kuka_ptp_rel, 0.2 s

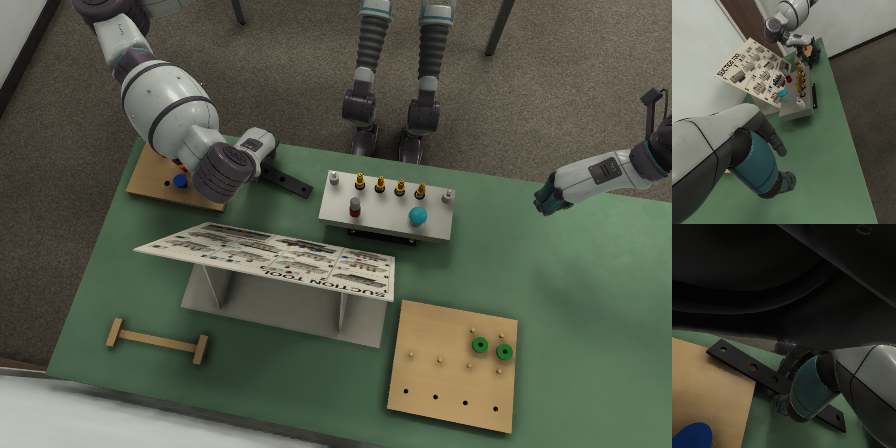R joints 120 53 -87 103 119 -107 -108, 597 -265 820, -4 -8 -100, -96 27 2, 27, tips 22 34 153, 33 82 154, 9 82 154. L joints -22 101 64 113 119 -62 -37, 628 352 942, 0 0 -100, -43 90 0, 17, tips 21 -32 153, 23 -84 155, 8 -55 93. Torso joints 278. Base. Camera 1052 36 1772, -35 -10 -93, -19 98 -3

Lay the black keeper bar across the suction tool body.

R: PTP_REL {A1 0.15, A2 -0.07, A3 0.13, A4 -0.03, A5 0.18, A6 -0.17, A7 0.15}
R: GRIP(12.8)
L: GRIP(16.7)
